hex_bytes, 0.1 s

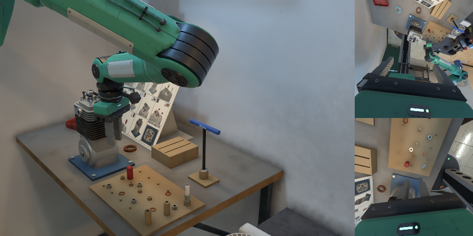R -188 469 1005, 0 100 0, -45 0 -89, 26. L -169 51 1316, -28 83 -48, 79 -9 -61, 110. Base. Camera 610, 0 38 93, 100 1 0

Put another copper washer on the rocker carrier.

87F8C490780C7FC72EC42800800800800800800000800800800
